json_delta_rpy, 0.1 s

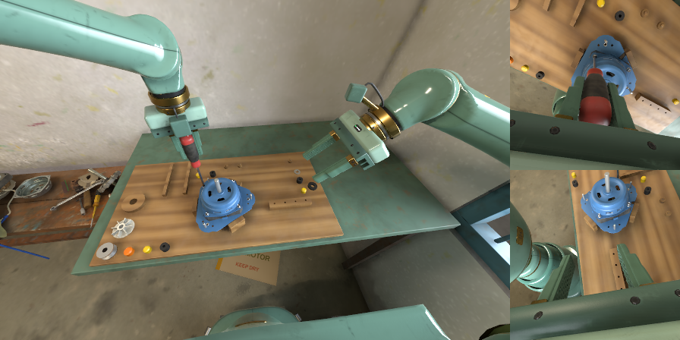R 401 -167 247, -1 71 -71, 100 1 -1, 58. L 491 115 235, 0 1 -100, 29 -96 -1, 29. Base. Camera 161 -9 525, 65 -7 -75, -11 -99 0

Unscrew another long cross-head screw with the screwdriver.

{"left": {"position": {"x": 0.2, "y": 0.5, "z": -0.5}, "rotation": {"roll": 0.0, "pitch": 0.1, "yaw": 11.6}, "grip": 0.00}}
